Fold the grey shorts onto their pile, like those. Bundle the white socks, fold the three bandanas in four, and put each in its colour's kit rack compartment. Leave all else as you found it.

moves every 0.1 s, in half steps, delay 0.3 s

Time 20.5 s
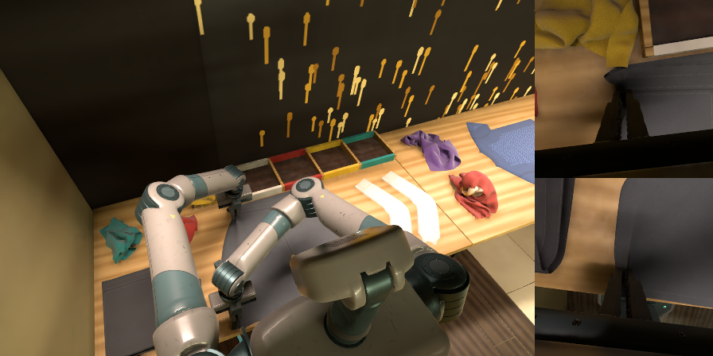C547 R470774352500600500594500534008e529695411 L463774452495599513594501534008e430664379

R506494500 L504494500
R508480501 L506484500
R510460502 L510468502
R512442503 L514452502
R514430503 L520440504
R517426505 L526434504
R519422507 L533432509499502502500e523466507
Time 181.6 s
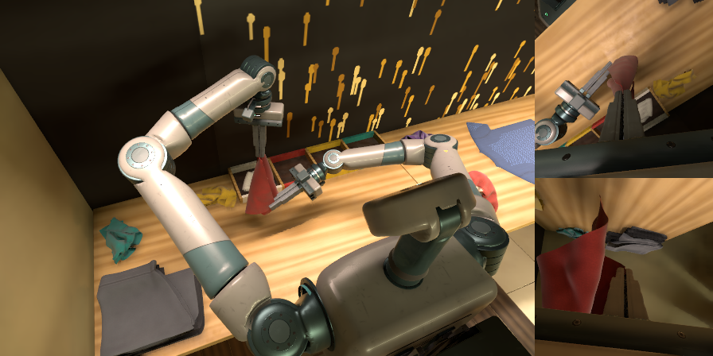C547 R497725425418535454548499412002e636685449 L491673435500600500401500514002e432627378

hold
hold
hold
hold
hold
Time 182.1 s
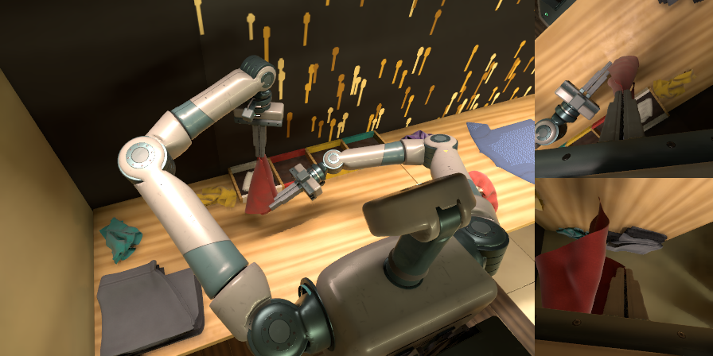C547 R497725425418535454548499412002e636685449 L491673435500600500401500514002e432627378

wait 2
R510496497503500499500 L500500494501494498500
R520496497504502495500 L501502492501488498500e497498497
R536494502506502490500 L503504488499480497500e494498493
R550494505507504483500 L503506486499472497500
R562492507509504478500 L505510483499466497500
R567490510510504476500 L505514483500460496500
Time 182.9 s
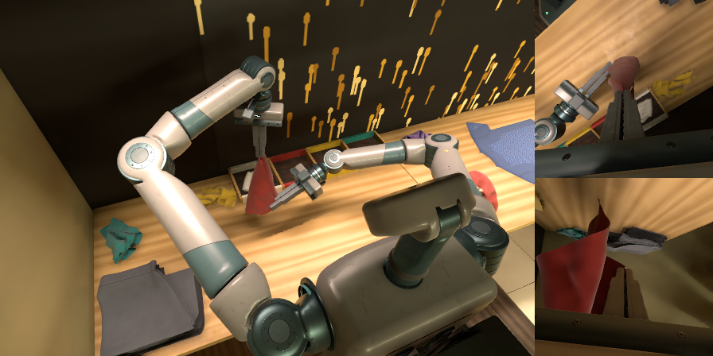C547 R498725425418535455548500412002e637684449 L491674435500600500401500512002e431627378

R568488508512504475500 L504516480498458495500
R568486508512504475500 L504518478498456495500
R566484507513504473500e525394493 L505518476498456495500
R565482509511504472500e522398489 L505520476498456495500
R563480510511504472500e516402487 L506522479498456495500e487502488
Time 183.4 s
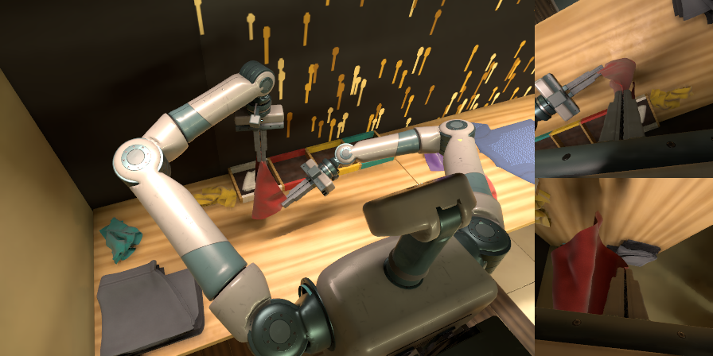C547 R509724427422548460545499411002e644669449 L492676433503600500401503489002e429627376

R560478511511504472500e517412485 L504524478498456495500
R558476512512504475500e511412483 L504524480498456495500
R555474509512504475500e507414481 L504526480497458497500
R553474508512504475500 L504526480498458495500
R549472507511504472500 L504528480500456496500
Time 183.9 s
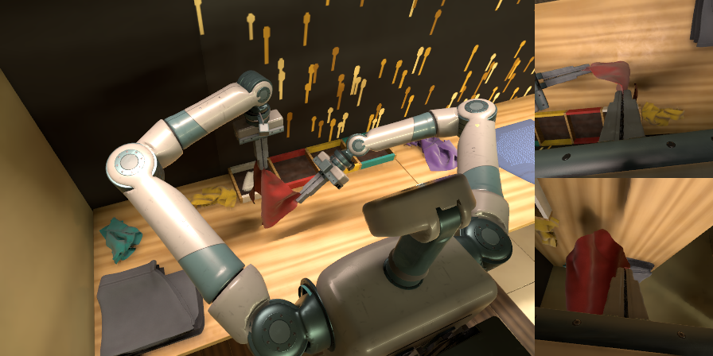C547 R522720429431564466542498409002e649649446 L493680429506600499408505460002e426627373

R549472507511504472500 L504528478500456496500
R546470508511504472500 L504530478498456495500
R543468506513504473500 L504528478498456495500
R538466507512504475500 L504530478498456495500
R533464504512506475500 L504530478497456497500
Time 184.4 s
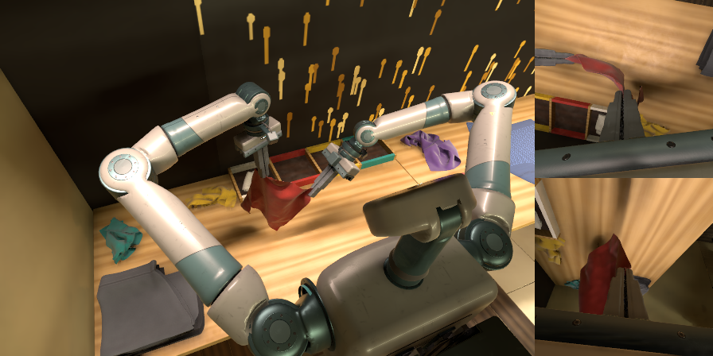C547 R533716431442577474539498408002e651633442 L494686425509600501424507435002e423629370

R528462505510506474500 L504532478497456497500e487506488
R525460503511506472500 L504532478497456497500
R523460503511504472500 L504530480500456496500
R519460501512504475500 L504528480500460496500
R515462500511504478500 L506526481500462496500
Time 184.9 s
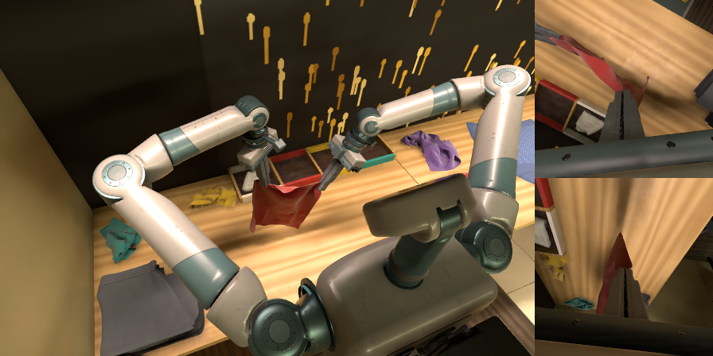C547 R541709433457589483536499407002e648616437 L495693421512599502450508414002e420631367

R511466500509504482500 L504522484499470497500
R509474499506502485500 L503518486499476497500
R506484500504502491500
R503490499
hold
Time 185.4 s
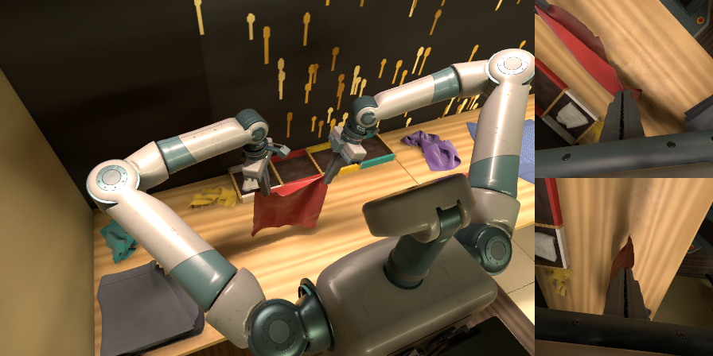C547 R544702434470595490533500406002e643607433 L495698418513599505472508404002e418632365

L501500498500498500500
hold
hold
hold
hold
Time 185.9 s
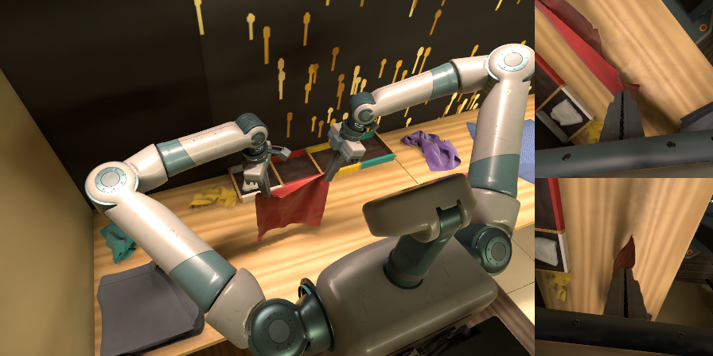C547 R544700434474596491532500405002e641604432 L495699417514599505478508403002e417633365

hold
hold
hold
hold
hold
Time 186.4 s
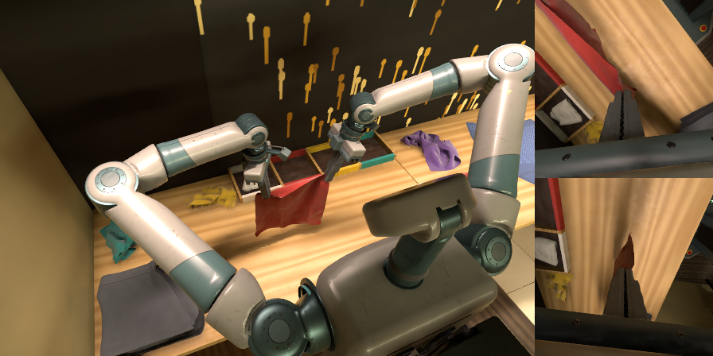C547 R544700434474596491532500405002e641604432 L495700418514599505478508403002e417633365

hold
hold
hold
hold
hold
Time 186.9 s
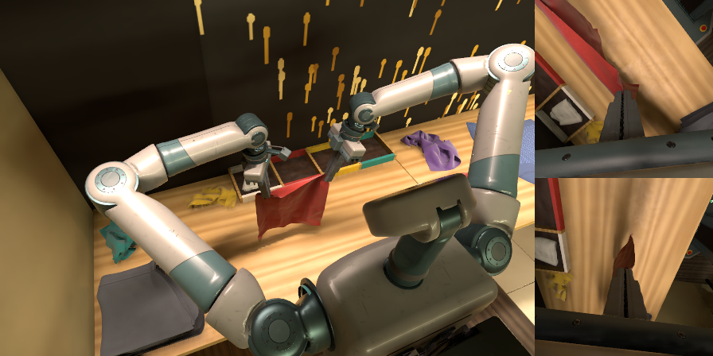C547 R544700434474596491532500405002e641604432 L495700418514599505478508403002e417633365

hold
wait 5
R502508494e495500502 L503508493
R504518491e492502503 L503518488
R505532487 L504534484
R505544487 L501546486
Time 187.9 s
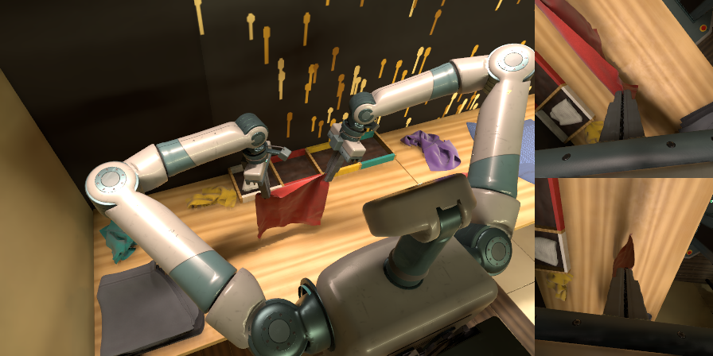C547 R544700434474596491532500405002e641604432 L495700418514599505478508403002e417633365

R505552487 L503556488e499528508
R506558491 L501564492499500502500e498530510
R501558496 L500566496e498530510
R499558504 L499564504
R493556519 L493558519
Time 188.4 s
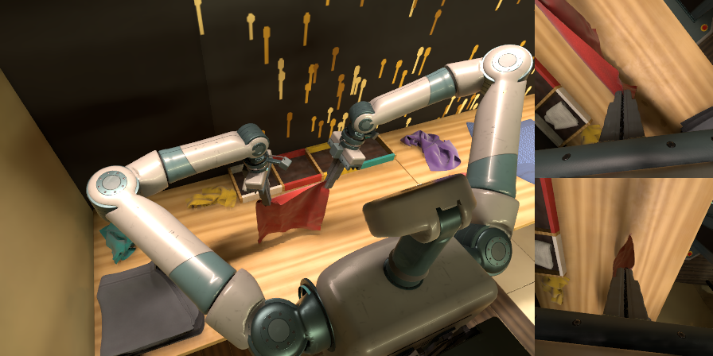C547 R545708432474596491532500405002e640605433 L496707415514599505478508403002e416636365

R487554533 L487556533
R485554543500500500500 L482552545
R485552548 L479554548
R485552548 L480552550
R486550546e468540526 L481550548
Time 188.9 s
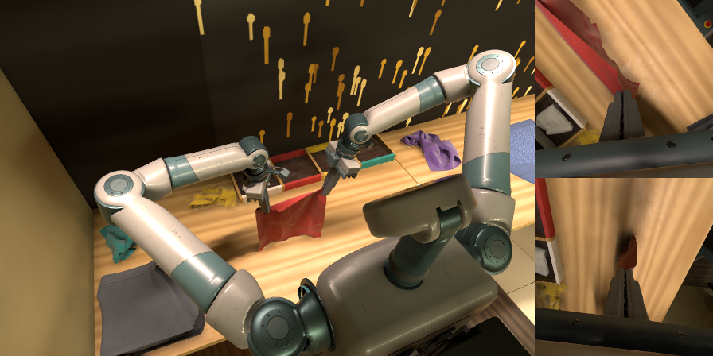C547 R543720436474596491533500405002e635612439 L494721419513599504478507403002e417644368

R483550547 L481548548
R483550549 L481548548
R482548551 L483548549
R479548552 L484548550
R482544551e480560524 L483546549e514528523
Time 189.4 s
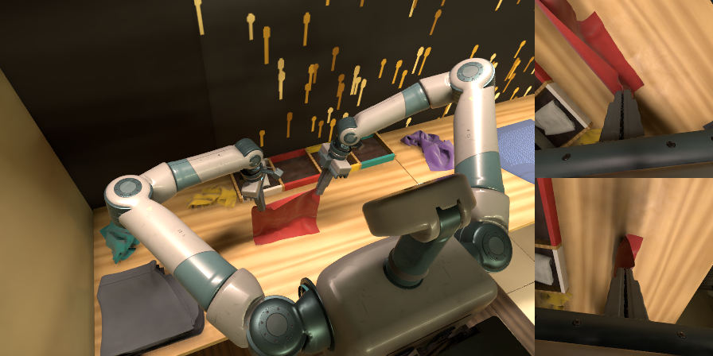C547 R541729445474596491533499406002e631618443 L491730429513599504478507403002e418650371

R482544551e486568524 L483546549
R484542552e488570523 L482544551
R483542553e481562520 L482542551
R482540551 L482538551
R483536547 L483534547
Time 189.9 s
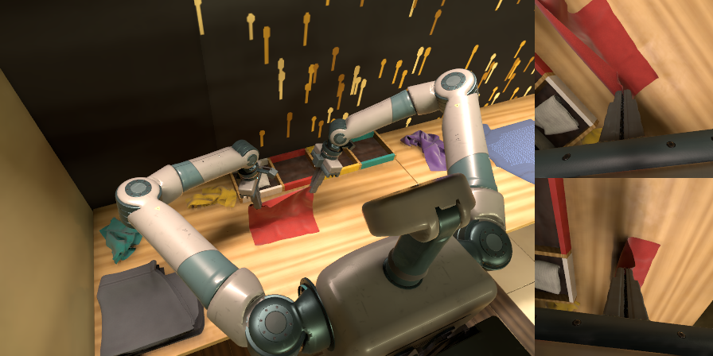C547 R537739455474596491533500406002e626628447 L487740439513599504478507403002e420656375

R487530538 L486526540
R490520530 L491520529
R493512517 L495512517
R496504509
hold
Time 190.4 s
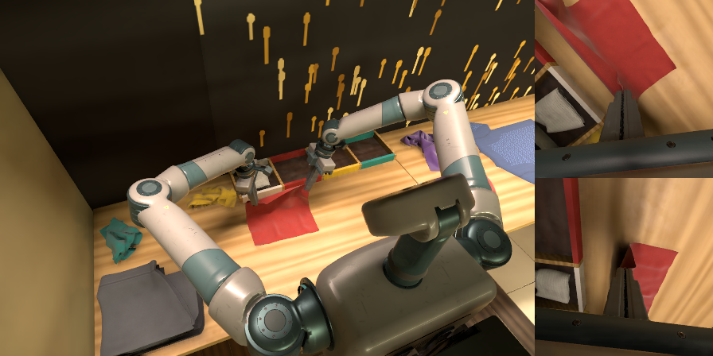C547 R534747465474596491533499405002e623638451 L484747448513599504478507403002e424661379

hold
hold
R504500491506500500500 L501500492
R507502483512500503500e507494499 L503504486500502500500
R509506471522502504500e509478495 L505508476499506502500
R511508461526502506500e507476494 L507512471501510503500
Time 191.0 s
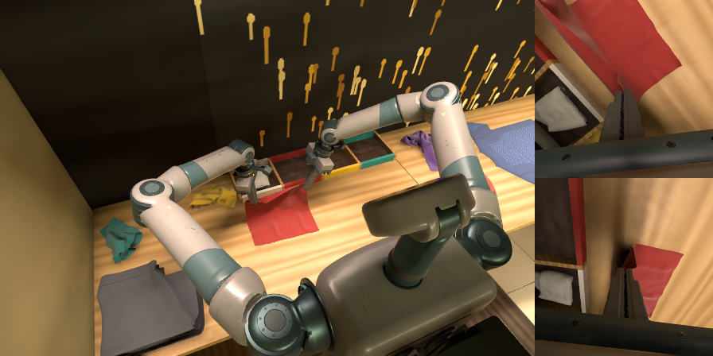C547 R533748467474596491533500405002e622640451 L484748450513599505478507403002e425663380

R508512454522498504500e520508499 L507512471
R506510459517498505500e541558506 L505510476501508503500
R504506474516500504500e564600508 L506508481499506502500
R498508478513500505500e572640507 L504508484
R496506477513498505500 L506506485499504502500
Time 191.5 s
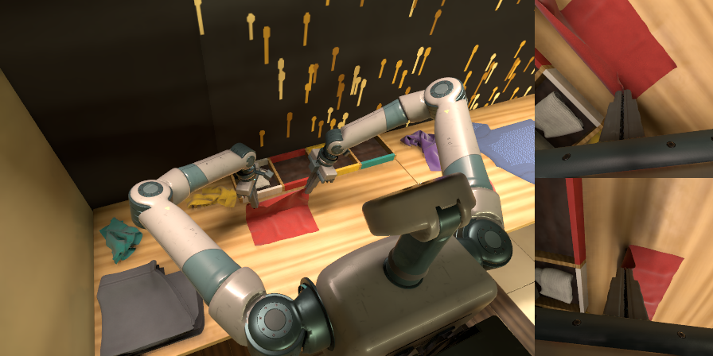C547 R535749462472596503532513406002e624636450 L484750446512599505474507404002e424663379

R504504484515502506500e570696487 L504506484499504502500e502504501
R513504488519504506500e569706474 L504508480499506502500e503504499
R521508485526506506500e568726460 L504514474499508502500
R527510481532508506500e556718447 L506516470499510502500
R525516471536508506500e530706437 L508522464500510504500
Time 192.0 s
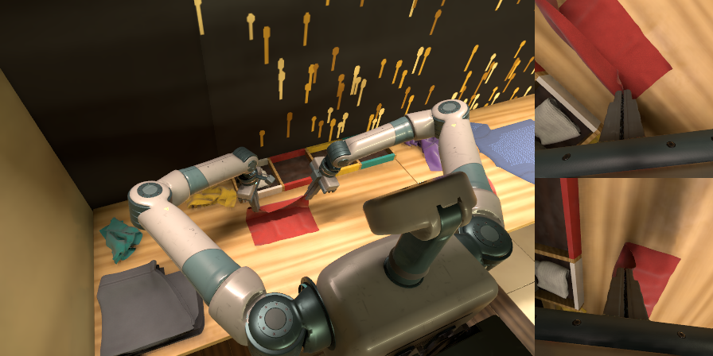C547 R534751457469594511533522408002e635657451 L485752444511599504471507405002e424663378

R518522460538508507500e514696428 L508526458500510504500
R514528454541508506500e502682421 L509530456500510506500
R515534452543510506500e499664416 L510532454498512506500
R515538452545510507500e497642415 L512536455498512506500
R512544453545510507500e497626415 L511538457498512506500
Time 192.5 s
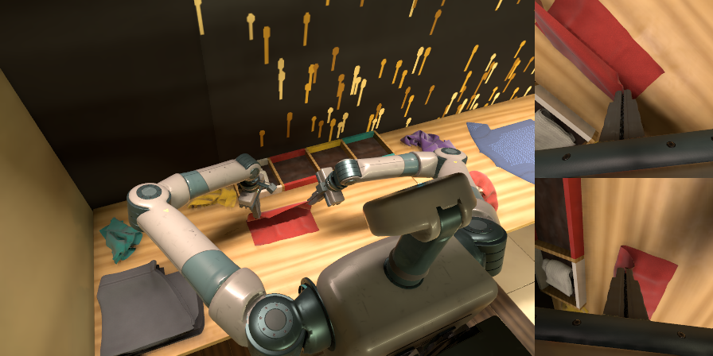C547 R538754451466588532529542414002e645705439 L487756437509600503465506407002e423665377

R509544456543508506500e498614413 L509542461
R507542460541508506500e500604409 L507544466499506504500
R506538468535506505500e504588415 L506540474499502504500
R505530476526506504500e506570425 L506534481
R504522484518504503500 L504522489
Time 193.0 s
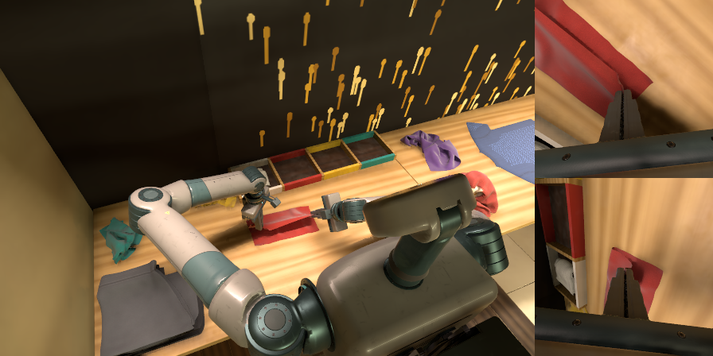C547 R540762444465576555522564426002e645726426 L488763430505600502458504409002e423667377

L503512493
R502504494504500500500
hold
hold
hold
